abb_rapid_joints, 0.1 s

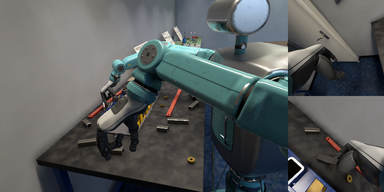R joints 113 47 -114 71 -86 52 -140, 654 -339 52, -15 21 -97, 96 -20 -19, 11, tips 15 29 124, 15 65 125, 6 45 63. L joints 133 61 -100 116 -104 89 -106, 520 301 222, 0 0 -100, -94 -35 0, 28, tips 15 -17 125, 15 -76 126, 6 -44 74. Torso joints 229. Base. Camera 452 647 502, 0 -92 -39, -100 3 -8
T_ROB_R: MoveAbsJ [112.9,47.0,-114.1,70.5,-85.6,51.7,-139.8], vmax, fine, tool0;
T_ROB_R: g_MoveTo 10.6;
T_ROB_R: Set_thumb [15.4,29.2,123.9];
T_ROB_R: Set_index [15.1,64.9,125.4];
T_ROB_R: Set_middle [6.3,44.6,62.8];
T_ROB_L: MoveAbsJ [133.1,60.6,-100.2,115.8,-104.1,89.0,-106.5], vmax, fine, tool0;
T_ROB_L: g_MoveTo 28.4;
T_ROB_L: Set_thumb [15.5,-16.7,124.6];
T_ROB_L: Set_index [14.9,-76.4,125.5];
T_ROB_L: Set_middle [6.4,-43.8,74.4];
Set_torso [228.6];
Set_base [0.0,0.0,0.0];

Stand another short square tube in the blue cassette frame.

T_ROB_R: MoveAbsJ [116.6,41.5,-117.5,70.5,-91.5,58.4,-134.8], vmax, fine, tool0;
T_ROB_R: g_MoveTo 0.0;
T_ROB_R: Set_thumb [16.5,40.7,120.8];
T_ROB_R: Set_index [17.1,53.9,122.4];
T_ROB_L: Set_thumb [15.6,-16.1,124.5];
T_ROB_L: Set_index [14.9,-76.3,125.5];
T_ROB_L: Set_middle [6.4,-43.9,73.9];
